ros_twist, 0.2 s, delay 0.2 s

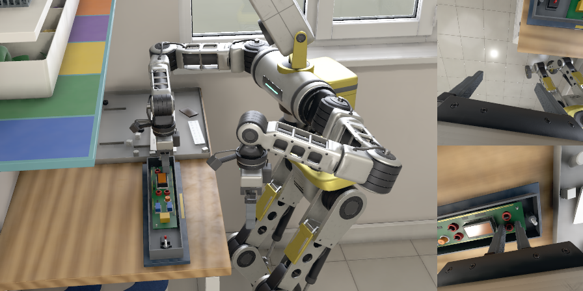R 405 -102 41, 0 0 -100, -29 -96 0, 21. L 358 380 199, 0 0 -100, -42 -91 0, 110. Base. Camera 894 1469 1075, -33 -80 -51, -92 39 -1

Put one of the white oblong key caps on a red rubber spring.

right_twist: {linear: {x: 0.008, y: -0.090, z: 0.116}, angular: {x: 0.00, y: 0.00, z: -0.08}}
right_gripper: {position: 0.023}
left_twist: {linear: {x: 0.000, y: 0.000, z: 0.000}, angular: {x: 0.00, y: 0.00, z: 0.00}}
left_gripper: {position: 0.110}
cmd_vel: {linear: {x: 0.000, y: 0.000}, angular: {z: 0.00}}
